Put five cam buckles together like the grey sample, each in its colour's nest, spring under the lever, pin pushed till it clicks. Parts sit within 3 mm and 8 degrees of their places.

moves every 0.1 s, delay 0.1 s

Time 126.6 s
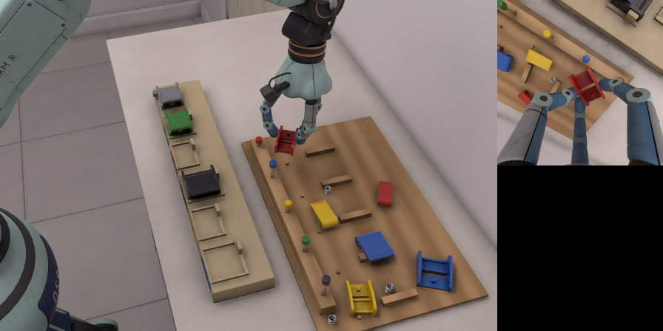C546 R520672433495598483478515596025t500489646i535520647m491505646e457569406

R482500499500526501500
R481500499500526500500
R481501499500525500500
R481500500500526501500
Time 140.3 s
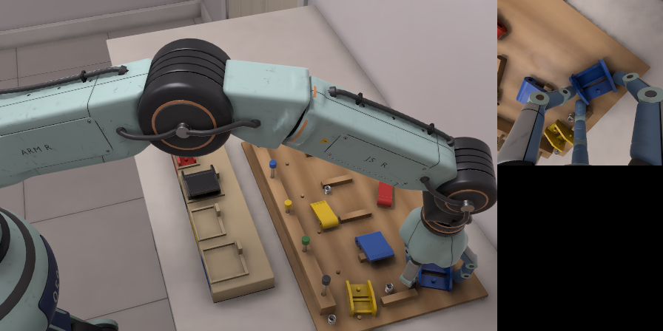C546 R568691376502599512533511406044t500486646i553531646m487508647e484602372

hold
Ri497498500
Rt500502500i496498500m502499499
Rt500503500i495497501m503498499
Rm504498498
Rt500503499i495496500m504498498
Ri495496500m504499498
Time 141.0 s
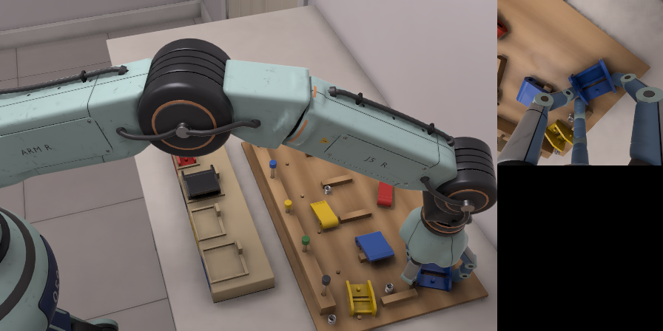C546 R568691376502599512533511406038t500489647i551530647m490505646e484602372

Rt500501498m503500499
hold
R500498501
R500496501
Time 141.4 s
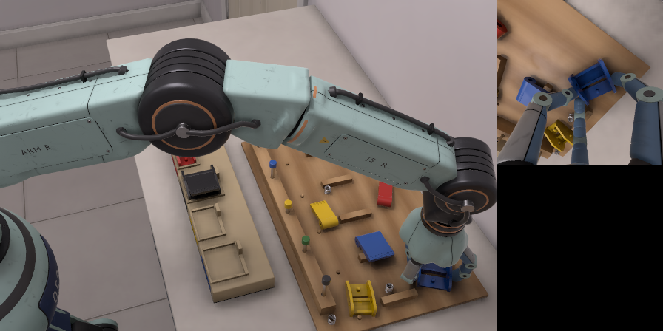C546 R568691376502599512533511406038t500488646i551529647m491505646e484602373

R500493500
R500490500
R498486500
R494482500500499500500
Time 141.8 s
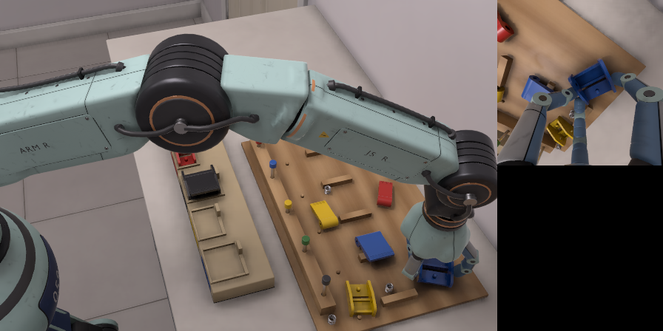C546 R567686376502599512533511406038t500488646i551529647m491504646e483599373

R488476499500498500500
R481470499500497500500
R475471499500496500500
R469475500500495500500
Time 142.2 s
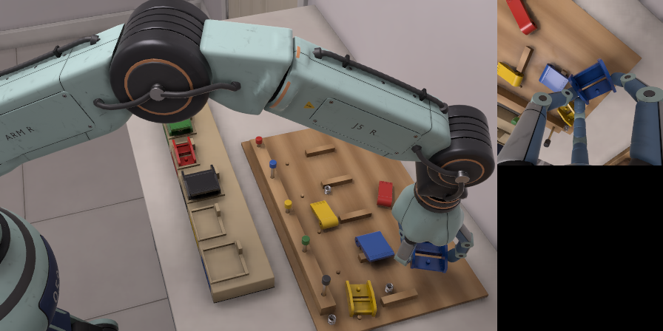C546 R560675376502599512537510408038t500488646i551529647m491504646e476585373

R463483501500493501500
R458490501500493501500
R455496501500492501500
R453498500500492501500
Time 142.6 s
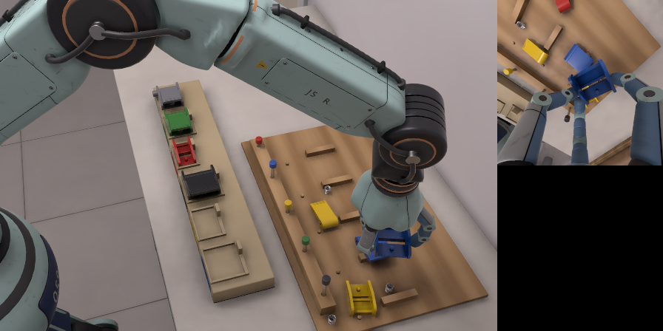C546 R542671376501599512547510412038t500488646i551529647m491504646e464568374

R454500500500492501500
R455501500500492501500
R456501499500492501500
R456501499500492501500
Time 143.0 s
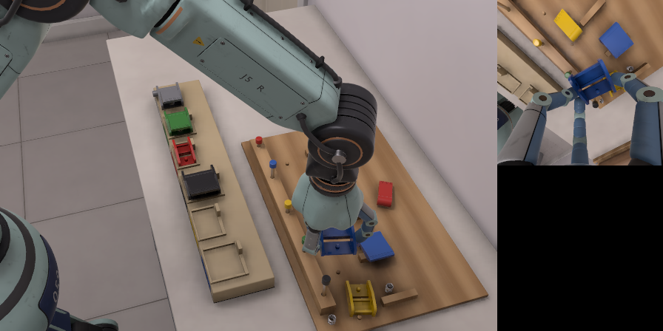C546 R522671376499599512557510418038t500488646i551529647m491504646e452557374

R455500500500492500500
R454500501499492500500
R455502500499492501500
R456505499500493501500
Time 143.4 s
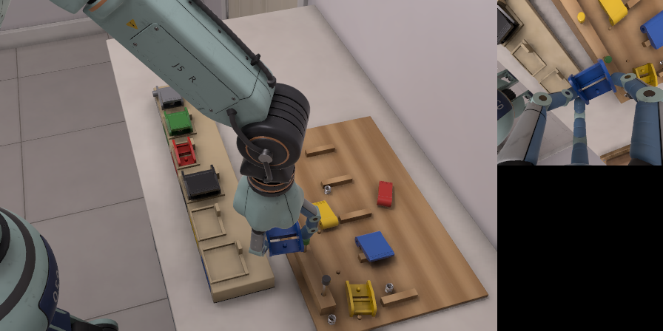C546 R502671375498599511567509426038t500488646i551529647m491504646e440550375

R460509498500494501500
R466512499500494501500
R476513500500495501500
R485512500
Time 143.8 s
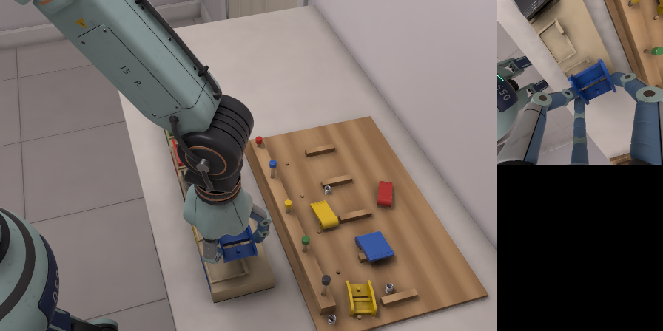C546 R487676375497599511573510432038t500488646i551529647m491504646e434547375

R494509500
R498506500
hold
R500500500500499500500
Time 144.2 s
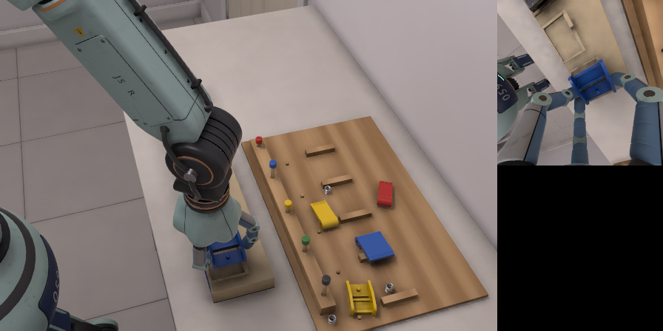C546 R486679375496599511573510432038t500489646i551529647m491504646e436547375

hold
hold
R499502498500501499500
R497503497500502498500
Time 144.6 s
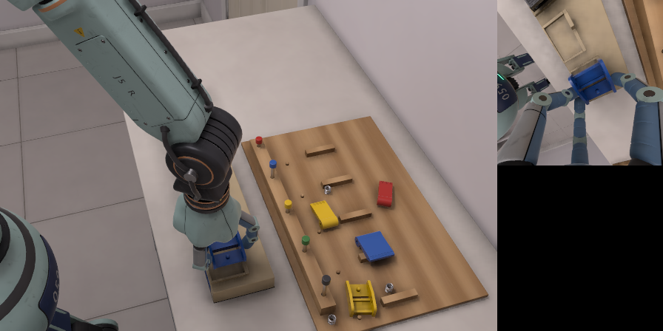C546 R486679375497599511573510432038t500489646i551529647m491504646e436547375

R496503498
R498503499
R499505500
R500507500
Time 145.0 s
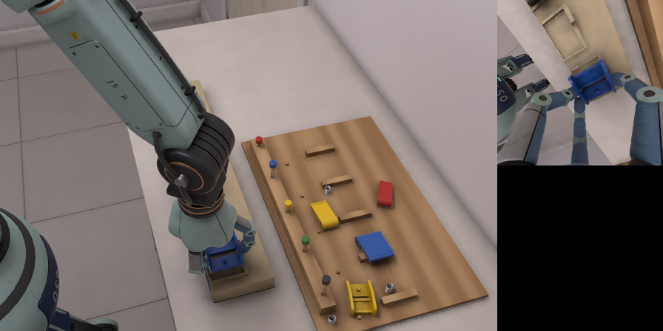C546 R484681374498599511572509432038t500489646i551529647m491504646e436547375

R500507500
R500507500
R500506500
R501504500500500499500
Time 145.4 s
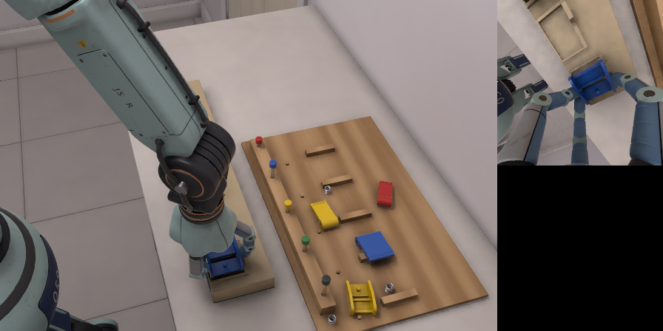C546 R484684374498599511572509432038t500489646i551529647m491504646e439549374

hold
hold
hold
R500500500500500501500
hold
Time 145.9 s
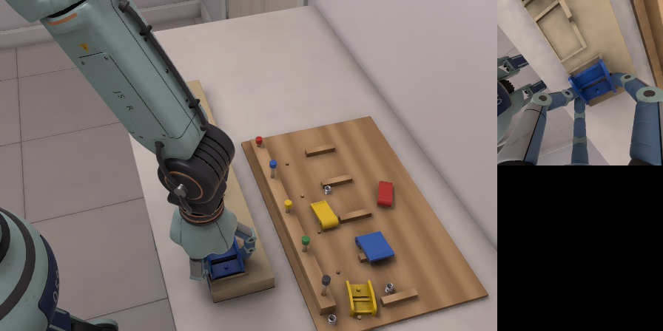C546 R485684374499599511572508431038t500489646i551529647m491504646e439549374

R500501500500499501500
R500502500
R500502500
R500503500
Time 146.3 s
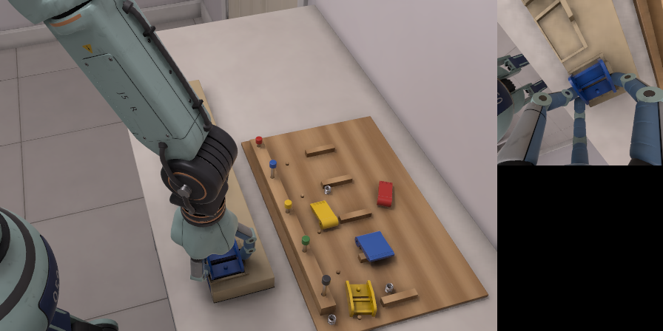C546 R485685374497599511573509432038t500489646i551529647m491504646e440549374

hold
R500502500
hold
hold
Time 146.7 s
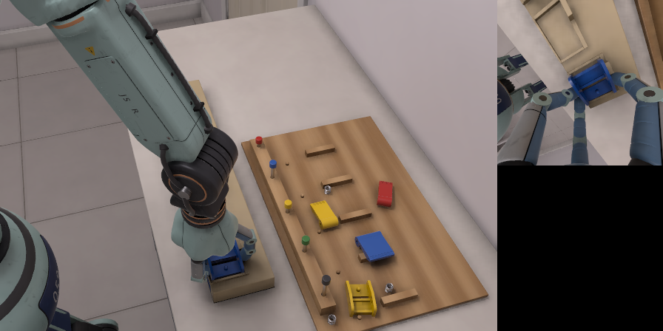C546 R485686374497599511573509432037t500489646i552529647m491504646e441550374

R500501500
hold
hold
R499500500501500498500
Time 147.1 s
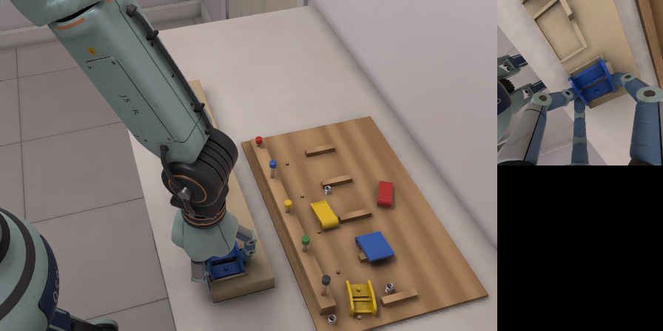C546 R485686374497599511573509432037t500489646i552529647m492504646e441550374

R499499500501501497500
R499499500501501497500
R500500500500500497500
R500500500500500498500
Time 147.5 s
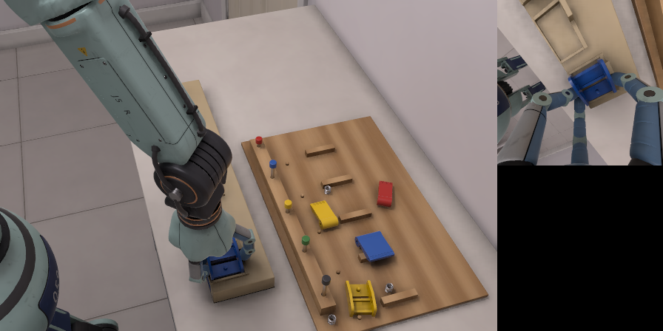C546 R485686374501599512573507432037t500489646i552529647m491504646e439549374

hold
hold
hold
R501500500501499500500
hold
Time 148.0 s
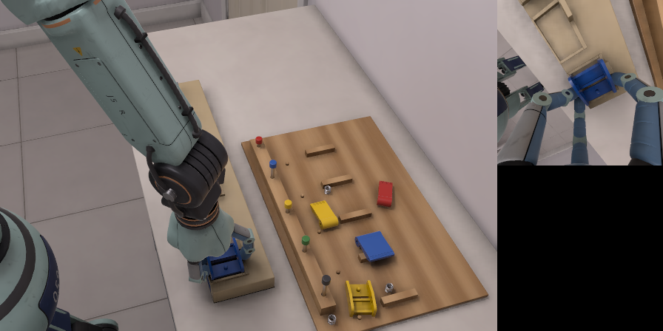C546 R485686374503599512573506432037t500489646i552529647m491504646e439549374

hold
R500501500
hold
R500502500
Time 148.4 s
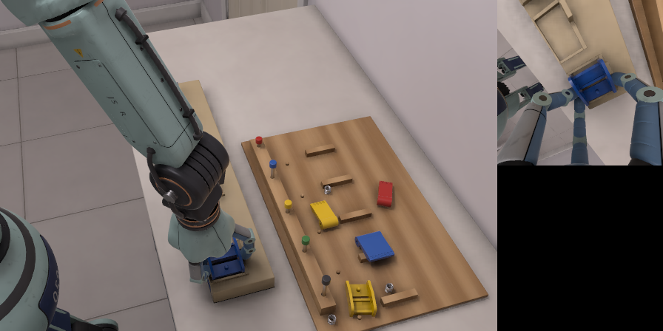C546 R485686374503599513573507432037t500489646i552529647m491504646e439549374

R500502500
hold
Rt500499501i497500500m497504502
Rt500501501i496500500m496506503
Ri495500500
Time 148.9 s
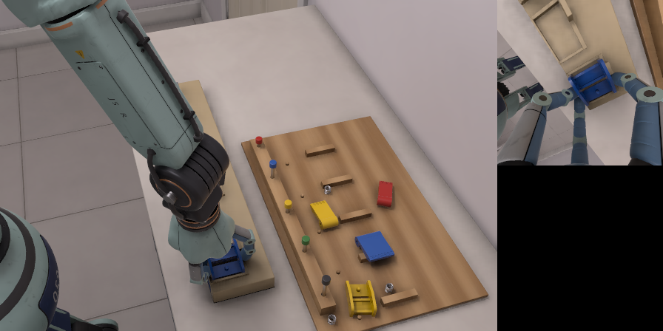C546 R485686374503599513573507432038t500488646i552530646m491504646e440549374

Rt500496500i502503500m498503500
Rt500498499i504503500
Rt500498499i505503499m498502500
Rt500497500i505501500m498502500
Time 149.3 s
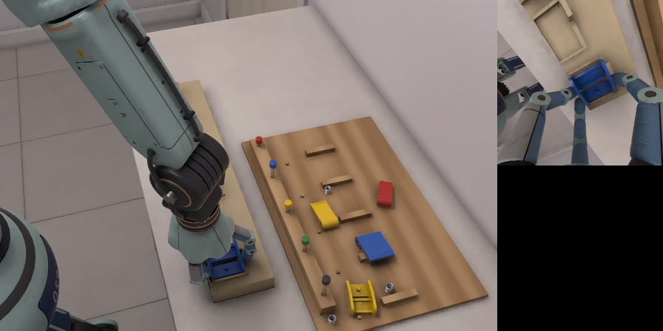C546 R485686374503599513573507432043t500487646i555533646m490505645e440549374

Rt500498500i502500500m497502500
Rm497501500
hold
Rm497501500
Rm496501500
hold
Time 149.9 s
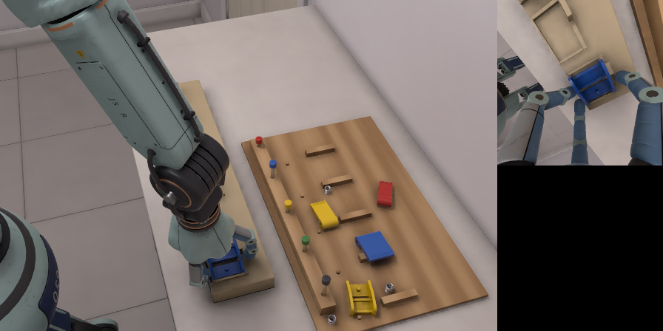C546 R485687374503599513573507432048t500485646i557533646m487506644e440549374

Rm495502501
Rt500499500m499501501
Rt500499501m501501501
Rt500498501
R500498501
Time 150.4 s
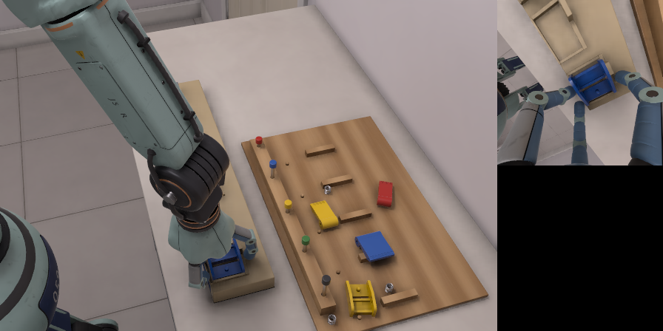C546 R485687374503599513573507432051t500484647i557533646m484508646e440549374

R500496501m501500501
R500491500
R501487500500499500500
R503483500500496500500
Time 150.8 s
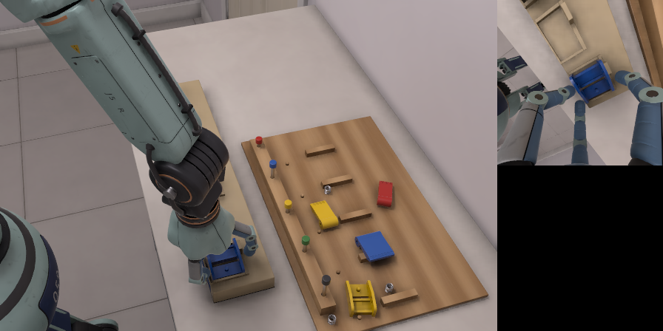C546 R485683374503599513574507433051t500483647i557533646m485508647e437548374

R507480499500493500500
R513477498501485501500
R518477498501478502500
R523482498501473502500
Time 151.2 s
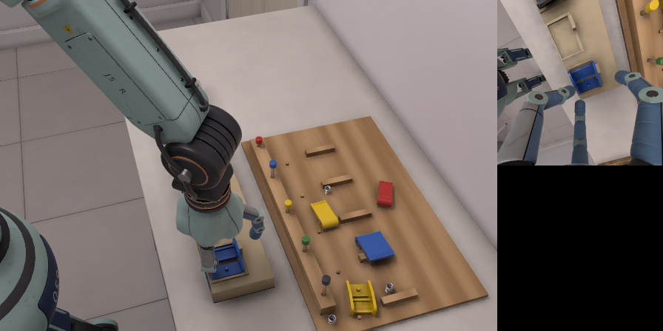C546 R490673374499599514586508450051t500483647i557533646m485508647e434546374

R526488498501470502500
R527494497501469502500
R527497497501468502500
R526499498501469502500
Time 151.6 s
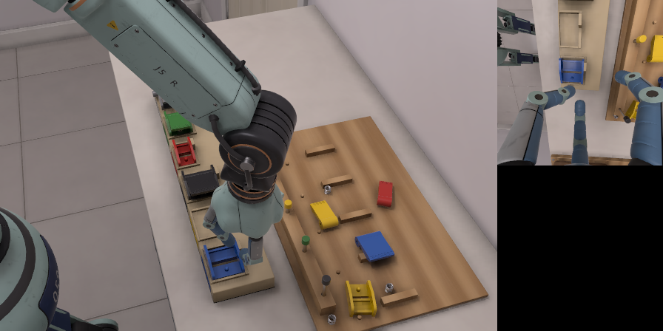C546 R501670373489599513599512494051t500483647i557533646m485508647e443551374

R526500498500469502500
R526501497500470502500
R526501497500470502500
R527501497499469502500
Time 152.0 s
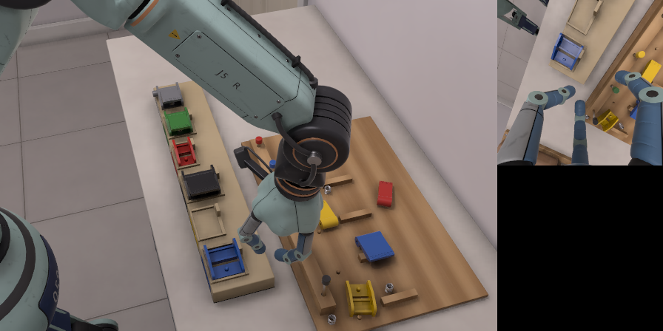C546 R512670371481598506591515539051t500483647i557533646m485508647e453558374

R526500498499468502500
R525500498499469502500
R525500498499469502500
R525500498498470501500
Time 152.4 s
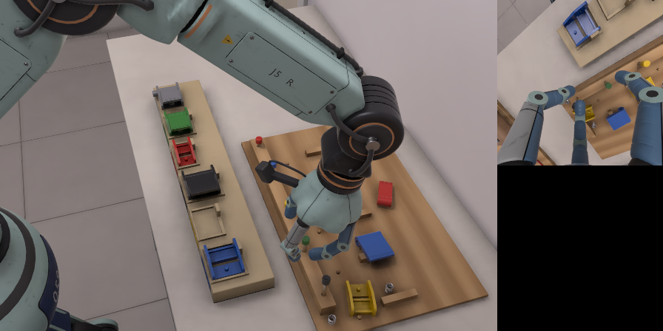C546 R523670370477597495562519576051t500483647i557533646m485508647e462566376

R526500498498468501500
R525500498498469501500
R524501499498470500500
R524502499497469500500
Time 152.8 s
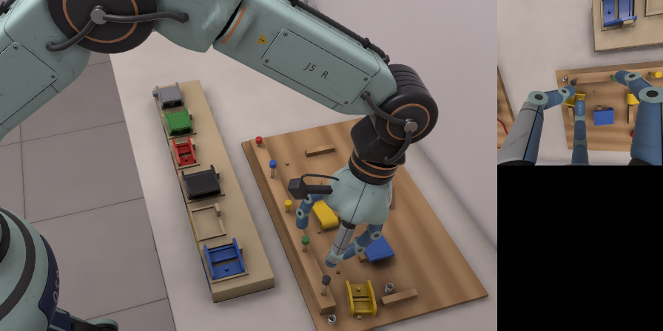C546 R535670369481597482520522595051t500483647i557533646m485508647e467572379

R524503499497469500500
R525504499497469500500
R524507498497470500500
R523513497498471500500
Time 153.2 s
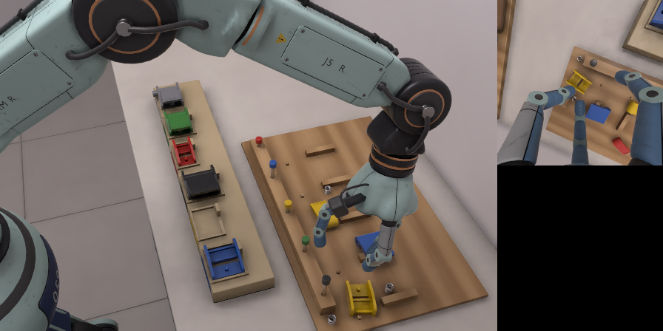C546 R546671368492595471475526593051t500483647i557533646m485508647e471577381

R520519498498475500500
R514520498498482499500
R508518499499489499500
R504512499500495499500
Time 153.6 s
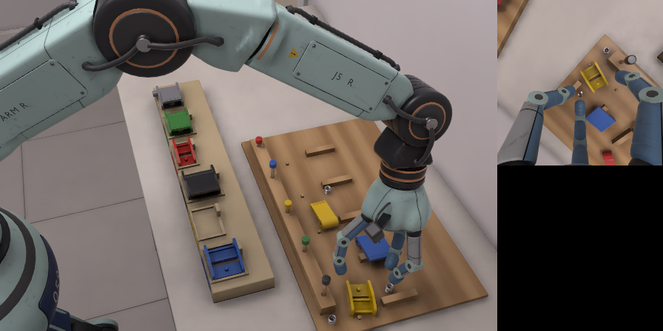C546 R552679367500595468450528582051t500483647i557533646m485508647e474582382

R501508500500498500500
hold
hold
hold
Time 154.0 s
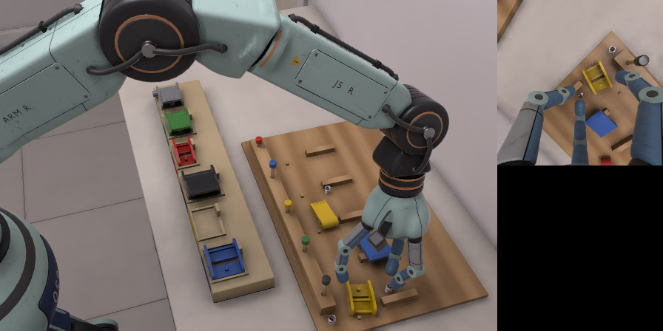C546 R553681367501595468448528581051t500483647i557533646m485508647e475583382

Ri494496501
hold
Ri494496501
Ri494497501
Ri494497500
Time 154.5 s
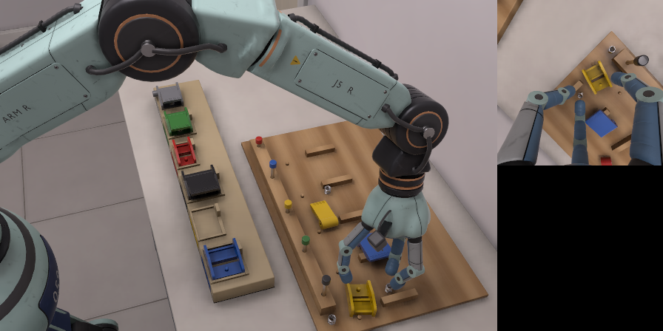C546 R553681367501595468448528581046t500483647i551529647m485508647e475583382

hold
hold
Ri498499500
Ri498499499
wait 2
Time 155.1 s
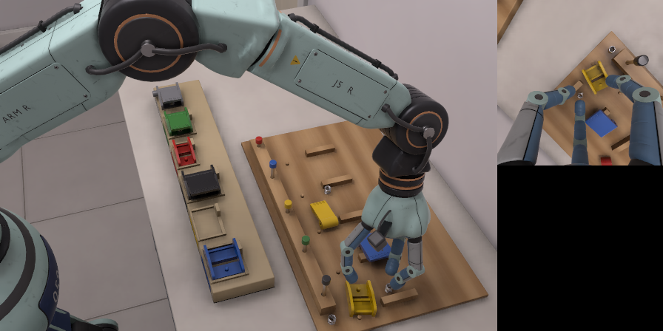C546 R553681367501595468448528581041t500483647i544525646m485508647e475583382

hold
R498501500
R496503501
R494504501
R492506501
R493508500
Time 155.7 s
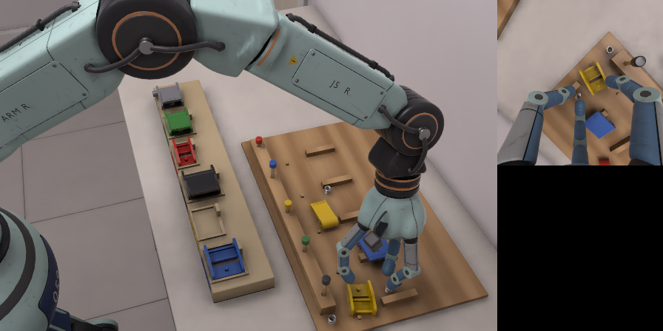C546 R550683367501595468448528581041t500483647i544525646m485508647e474581382

R495509500
R498509500
R500509500
R500507500
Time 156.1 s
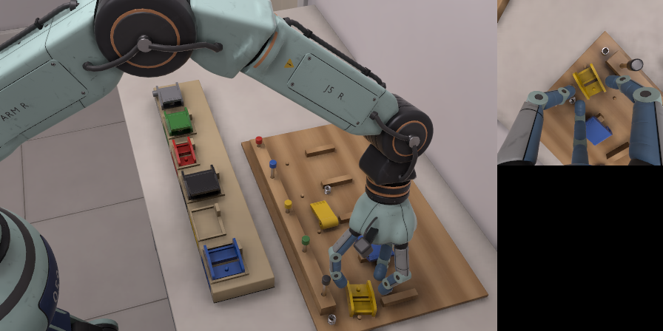C546 R549687367501595468448528581041t500483647i544525646m485508647e475582382

R500505500
hold
hold
hold
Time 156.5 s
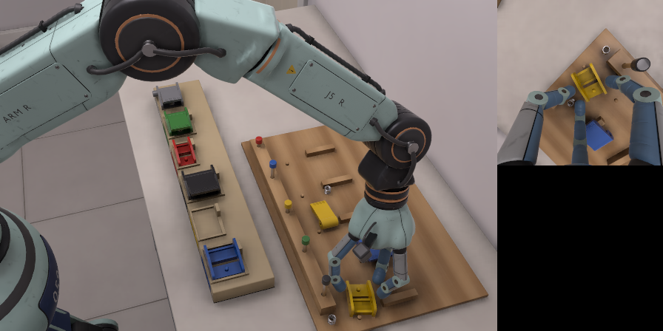C546 R549688367501595468448528581041t500483647i544525646m485508647e475583382

R500501500
R500503499
R500504499
R500505500
R500505500
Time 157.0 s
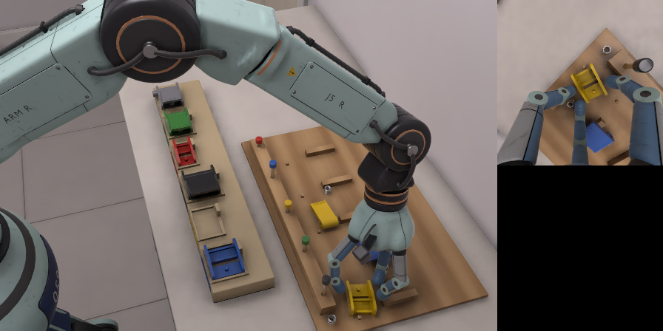C546 R549690367501595468448528581041t500483647i544525646m485508647e475584382

R500504500
hold
hold
hold
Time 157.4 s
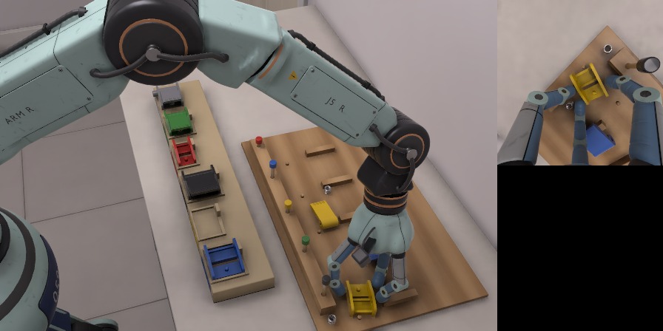C546 R549691367501595468448528581041t500483647i544525646m485508647e476584382

R500501500500501500500
hold
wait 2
Rt500504500i495497500m503499500
hold
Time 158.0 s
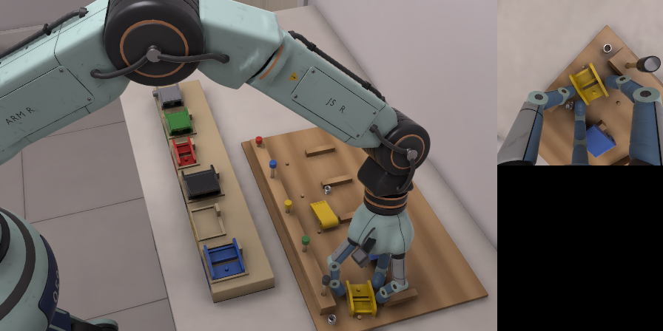C546 R549691367501595468449528581039t500483647i543525646m486508647e476584382

hold
R499501501t500504500m503498500
Rt500504500
Rt500505499
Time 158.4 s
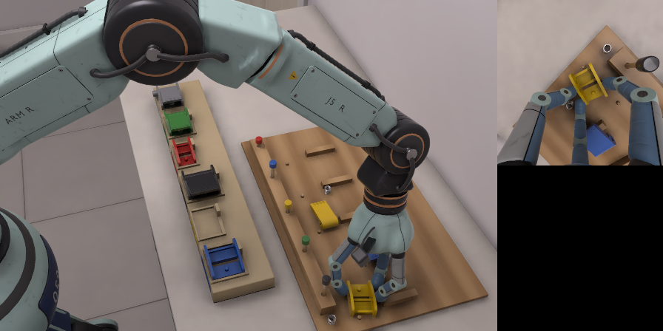C546 R549691367501595468449528581033t500486648i540523646m489506647e476584382

Rt500507498i498499500m503498499
R500502500t500508497i497499501m504498499
Rt500506497i496498501
Rt500501498m501500500
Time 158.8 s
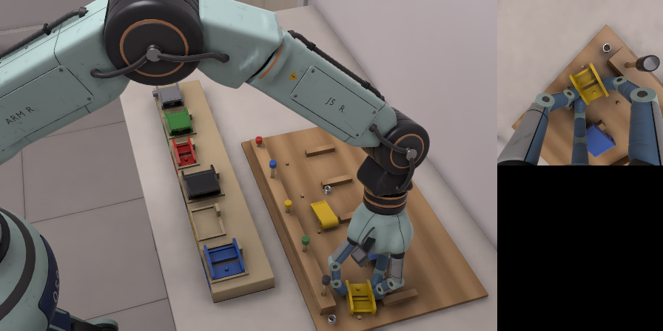C546 R549691367501595468449528581027t500492646i540524647m492505646e476584382

Rt500498499i495497499m498501500
Rt500497499i495497499m497502500
R500500500t500495501
R500498500
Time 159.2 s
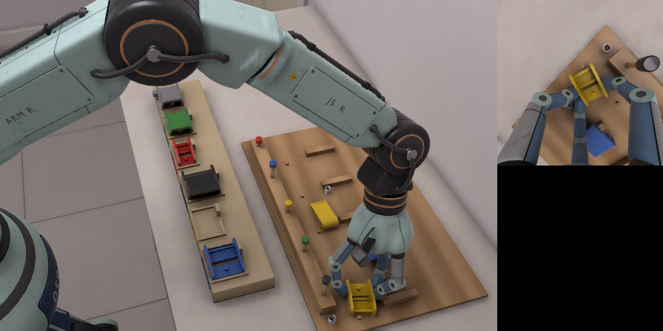C546 R549691367500595468449528581030t500488645i539523647m489505646e476584382

R500496500
R500492500t500504500i501500499m502500500
R500489500t500504500m504500500
R500486500t500504500m504501500
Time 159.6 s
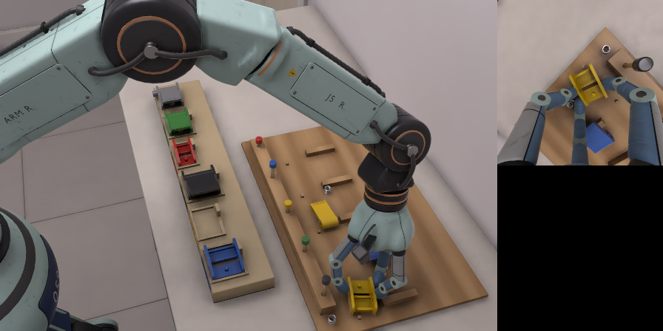C546 R549688367501595468449528581031t500488647i540523646m490506647e475583382

R499484499t500504500i499498500m502500500
R498483500500502500500t500502500i497497501m500499500
R496481501500504500500t500500499m499499500
R494475503500508500500
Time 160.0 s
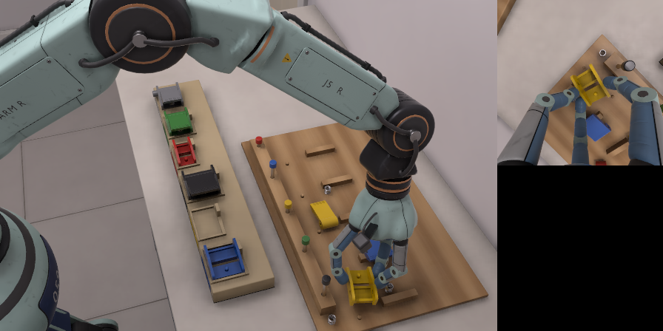C546 R547679367499595468453528584030t500489647i540523647m490506647e472579382

R490470504500513501500
R487475505500516501500
R485484505500518500500
R485492505500519500500
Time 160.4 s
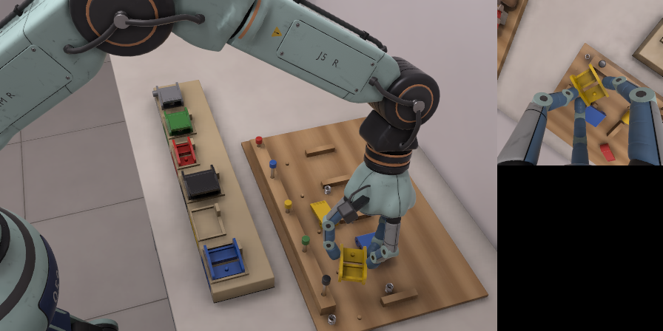C546 R542670369493595469472528592030t500489646i540523647m490505647e468574382

R485498505501519501500
R485500506500519501500
R485500506500519500500
R484499506500519500500
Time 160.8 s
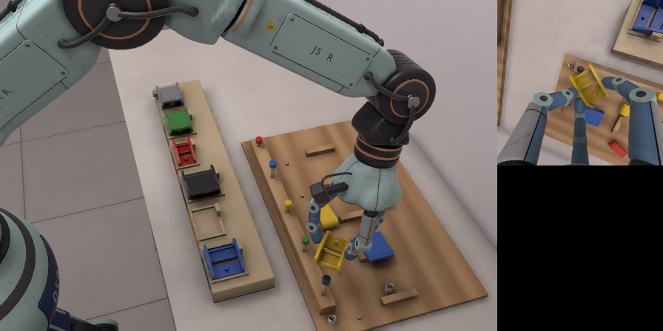C546 R535670372484595473499527596030t500489646i540523647m490505647e467572382

R484500506500519501500
R485500506501519501500
R485500506501518501500
R484500505500519501500
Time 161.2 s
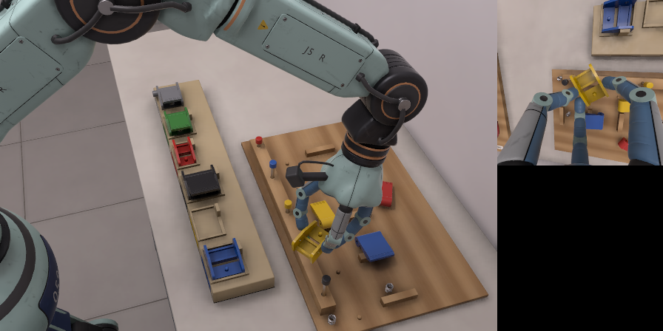C546 R528670375477595479526527593030t500489646i540523647m490505647e466570382

R484500505500519500500
R484500505500519500500
R485500505500519501500
R486500505501519501500
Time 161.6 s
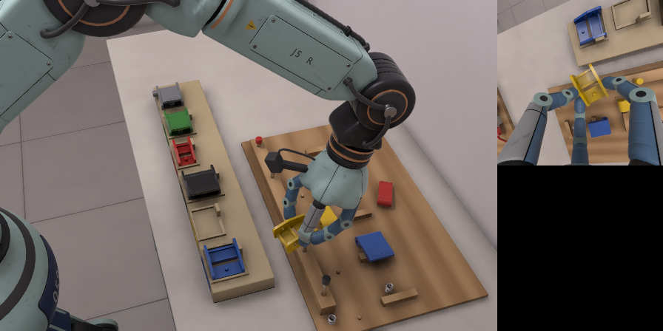C546 R521670377471595486551527581030t500489646i540523647m490505647e464568381

R485501504501519500500
R484500505500519500500
R484499506500519500500
R484500505500519501500
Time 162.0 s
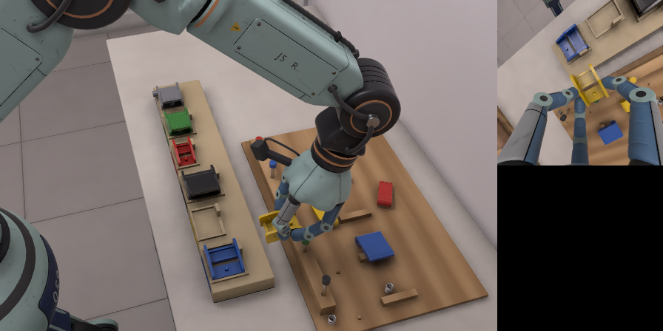C546 R514670380469595495572527564030t500489646i540523647m490505647e460564380

R484501504501519501500
R485501505501518500500
R485500505500519500500
R484499505500519500500
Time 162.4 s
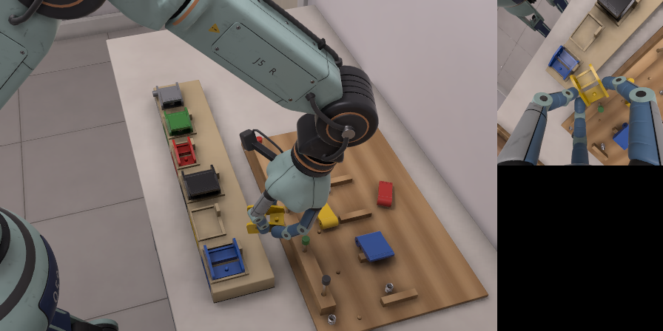C546 R507670382469595505587527540030t500489646i540523647m490505647e456561378

R484499505501518500500
R484499505501519501500
R484499505500519501500
R483500506500519500500
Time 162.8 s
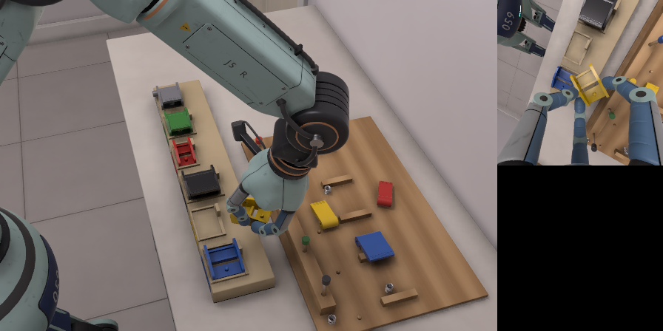C546 R500670385471595515596527511030t500489646i540523647m490505647e451556377

R483499506500518500500
R484500505500518500500
R484500505501519500500
R484500506501519500500
